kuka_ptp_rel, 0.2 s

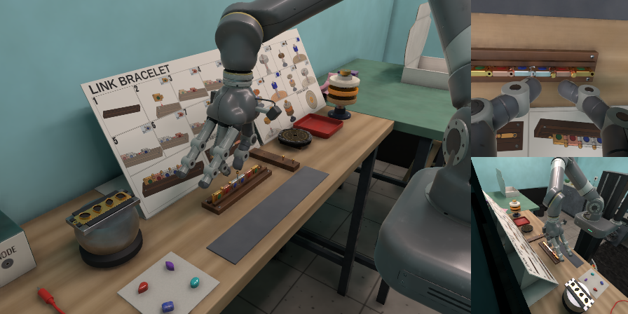R joints 58 47 83 119 -68 71 -62, 505 65 83, 0 10 -99, 0 99 10, 17, tips 0 -21 176, 30 125 157, 0 20 178, -30 125 157. Torso joints 705. Camera 79 600 473, 54 -69 -48, -79 -61 0

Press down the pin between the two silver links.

PTP_REL {A1 -0.64, A2 1.15, A3 -0.73, A4 0.47, A5 -1.45, A6 -0.57, A7 1.35}
GRIP(18.2)
SET_torso({t1 1.0})
